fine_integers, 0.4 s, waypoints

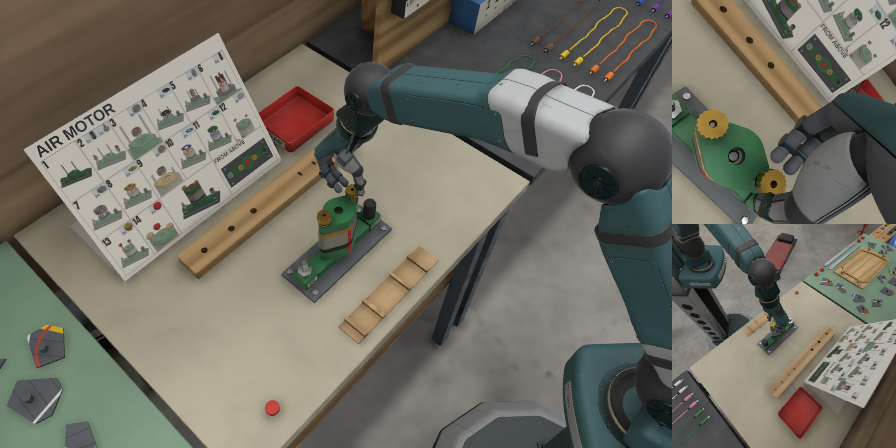R 470 -400 172, -31 22 -93, 71 -59 -38, 30, tips 14 23 124, 21 69 125, 3 68 125. Base. Camera 514 238 964, -2 -58 -82, -100 3 0
46991,-40048,17216,-25254,-11928,2717,3043,1440,2314,12409,2133,6884,12523,334,6830,12493,0,0,0

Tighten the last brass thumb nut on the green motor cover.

47138,-39611,17229,-18357,-18742,6303,2005,1541,2900,12380,2133,6473,12473,452,6322,12518,2,-1,-5
